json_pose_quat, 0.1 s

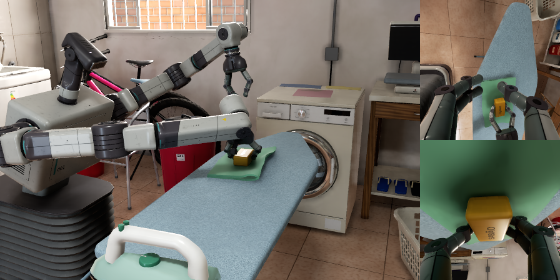R 720 210 912, -6 58 -81, -100 -10 0, 45, tips 0 -31 145, 12 31 146, -12 31 147. L 620 435 1080, 20 0 -98, 98 1 20, 24, tips 0 21 145, 12 -20 147, -12 -20 147. Camera 1205 -1122 1399, -40 87 -29, 91 41 -2
{"right": {"position": [0.720, 0.210, 0.912], "rotation": [0.203, -0.706, 0.640, 0.227], "gripper": 0.045, "thumb": [0.000, -0.031, 0.145], "index": [0.012, 0.031, 0.146], "middle": [-0.012, 0.031, 0.147]}, "left": {"position": [0.620, 0.435, 1.080], "rotation": [0.074, 0.701, 0.706, 0.070], "gripper": 0.024, "thumb": [0.000, 0.021, 0.145], "index": [0.012, -0.020, 0.147], "middle": [-0.012, -0.020, 0.147]}}

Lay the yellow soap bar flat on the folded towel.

{"right": {"position": [0.720, 0.210, 0.911], "rotation": [0.204, -0.705, 0.640, 0.226], "gripper": 0.033}, "left": {"thumb": [0.000, 0.021, 0.146], "index": [0.012, -0.020, 0.146], "middle": [-0.012, -0.020, 0.146]}}
